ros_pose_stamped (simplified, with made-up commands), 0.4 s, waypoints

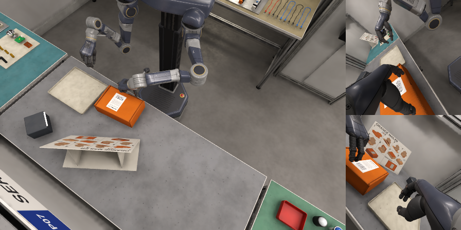R 435 -287 176, 27 5 -96, 95 16 28, 18, tips 15 30 124, 23 63 125, 6 63 125, -10 40 66, -22 39 60. L 481 -1 138, 0 0 -100, 10 100 0, 90, tips 15 6 124, 23 -99 125, 7 -100 126, -10 -40 66, -21 -39 60. Base. Camera 981 475 1183, -41 -14 -90, -43 90 5
right_pose: {position: {x: 0.4353, y: -0.2869, z: 0.1759}, orientation: {x: 0.638, y: 0.757, z: 0.106, w: 0.091}}
right_gripper: {position: 0.0179}
right_thumb: {thumb_x: 0.0147, thumb_y: 0.0302, thumb_z: 0.1242}
right_index: {index_x: 0.0234, index_y: 0.0629, index_z: 0.1249}
right_middle: {middle_x: 0.0062, middle_y: 0.0634, middle_z: 0.1251}
right_ring: {ring_x: -0.0102, ring_y: 0.0398, ring_z: 0.0658}
right_little: {little_x: -0.0217, little_y: 0.0387, little_z: 0.0598}
left_pose: {position: {x: 0.4810, y: -0.0013, z: 0.1377}, orientation: {x: 0.048, y: 0.999, z: 0.000, w: 0.001}}
left_gripper: {position: 0.0900}
left_thumb: {thumb_x: 0.0149, thumb_y: 0.0057, thumb_z: 0.1242}
left_index: {index_x: 0.0233, index_y: -0.0989, index_z: 0.1252}
left_middle: {middle_x: 0.0068, middle_y: -0.0997, middle_z: 0.1256}
left_ring: {ring_x: -0.0096, ring_y: -0.0405, ring_z: 0.0658}
left_little: {little_x: -0.0213, little_y: -0.0391, little_z: 0.0598}
base: {forward: 0.0000, left: 0.0000, turn_left: 0.000}

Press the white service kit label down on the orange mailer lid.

right_pose: {position: {x: 0.4359, y: -0.2870, z: 0.1757}, orientation: {x: 0.638, y: 0.757, z: 0.106, w: 0.090}}
right_gripper: {position: 0.0181}
right_thumb: {thumb_x: 0.0143, thumb_y: 0.0304, thumb_z: 0.1239}
right_index: {index_x: 0.0233, index_y: 0.0621, index_z: 0.1257}
right_middle: {middle_x: 0.0063, middle_y: 0.0627, middle_z: 0.1251}
right_ring: {ring_x: -0.0103, ring_y: 0.0400, ring_z: 0.0654}
right_little: {little_x: -0.0214, little_y: 0.0386, little_z: 0.0599}
left_pose: {position: {x: 0.4895, y: -0.0020, z: 0.1422}, orientation: {x: 0.048, y: 0.999, z: 0.000, w: 0.000}}
left_gripper: {position: 0.0896}
left_thumb: {thumb_x: 0.0147, thumb_y: 0.0054, thumb_z: 0.1239}
left_index: {index_x: 0.0232, index_y: -0.0990, index_z: 0.1252}
left_middle: {middle_x: 0.0067, middle_y: -0.0996, middle_z: 0.1257}
left_ring: {ring_x: -0.0097, ring_y: -0.0405, ring_z: 0.0659}
left_little: {little_x: -0.0212, little_y: -0.0391, little_z: 0.0600}
